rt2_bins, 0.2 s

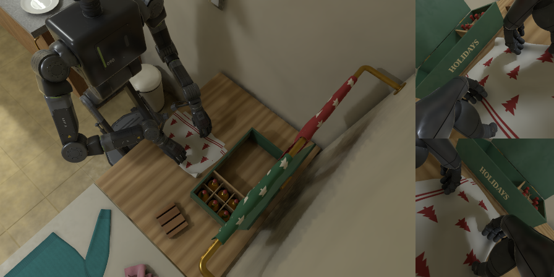R 397 -39 785, 0 0 -100, 95 30 0, 55, tips 15 12 125, 21 82 126, 4 81 126, -12 82 122, -28 85 110. L 390 131 784, 0 0 -100, -96 29 0, 54, tips 15 -12 124, 21 -82 125, 4 -82 125, -13 -82 122, -28 -84 110. Base. Camera 778 -359 2052, -23 35 -91, 74 67 7

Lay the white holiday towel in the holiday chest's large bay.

0 128 128 126 128 128 128 109 128 128 128 128 128 128 128 128 128 128 128 128 128 128 128 128 128 126 128 128 128 110 128 128 128 128 128 128 128 128 128 128 128 128 128 128 128 128 128 128
